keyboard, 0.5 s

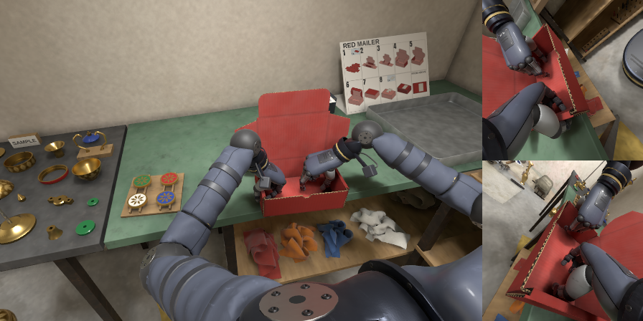R 193 586 599, -3 99 15, -100 -3 -3, 26, tips 15 19 124, 15 76 126, 6 44 74, -10 40 67, -21 39 60. L 43 579 555, -26 96 6, -92 -23 -33, 8, tips 15 -28 123, 16 -58 122, 6 -44 64, -11 -45 58, -22 -41 52. Base. Camera 1444, -3 62 78, 100 4 0

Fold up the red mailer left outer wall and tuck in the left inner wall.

R> z21 L> a3 r5 i1 l6 x8 thumb 1 -5 -4 index -2 -5 6 middle 0 -1 -2 little -1 -1 -2
